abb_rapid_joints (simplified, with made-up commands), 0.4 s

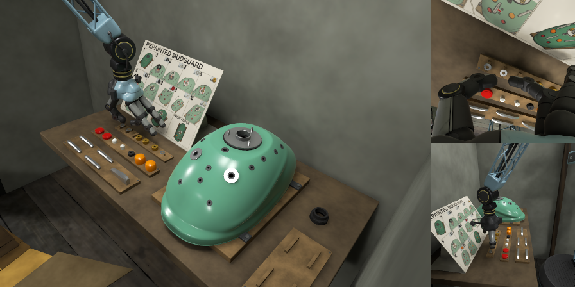R joints -52 80 -32 85 65 35 55, 664 344 45, 0 0 -100, 34 -94 0, 20, tips 0 -23 158, 30 125 157, 0 20 160, -30 124 158. Torso joints 763. Base. Camera 148 -490 626, 64 52 -57, 66 -74 7
MoveAbsJ [-51.8,80.3,-31.7,85.2,65.1,34.8,55.2], v10, fine, tool0;
g_MoveTo 20.1;
Set_thumb [0.0,-23.1,158.0];
Set_index [30.3,124.7,156.8];
Set_middle [0.0,20.3,159.8];
Set_ring [-30.3,124.0,157.7];
Set_torso [762.7];
Set_base [0.0,0.0,0.0];

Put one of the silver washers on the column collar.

MoveAbsJ [-51.0,81.9,-30.8,84.0,65.4,33.8,54.8], v50, fine, tool0;
Set_thumb [0.0,-23.1,158.1];
Set_index [30.3,124.3,156.3];
Set_middle [0.0,20.4,159.7];
Set_ring [-30.3,125.3,157.2];
Set_base [0.1,0.0,0.0];
